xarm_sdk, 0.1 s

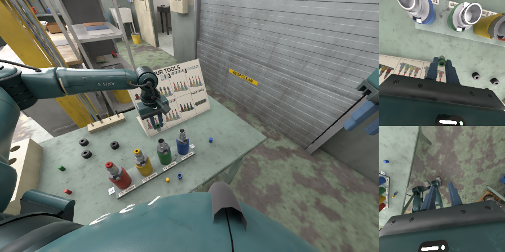R 394 -323 1104, 0 -1 -100, -12 -99 1, 31. L 470 231 916, 0 0 -100, -68 73 0, 19. Base. Head 12 46. Camera 109 17 1321, 68 14 -72, 21 -98 0
right.set_servo_cartesian([393.7, -322.6, 1103.6, 179.7, 0.2, -6.9])
right.set_gripper_position(237)
left.set_servo_cartesian([470.0, 230.9, 916.3, -179.9, -0.1, -137.0])
left.set_gripper_position(145)
base.move(0.0, 0.0, 0.0)
head.move(11.9, 45.9)

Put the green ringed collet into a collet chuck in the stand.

right.set_servo_cartesian([393.3, -322.7, 1103.7, 179.7, 0.1, -6.9])
left.set_servo_cartesian([447.8, 219.6, 940.7, -179.9, -0.1, -136.5])
left.set_gripper_position(75)
head.move(11.8, 45.8)
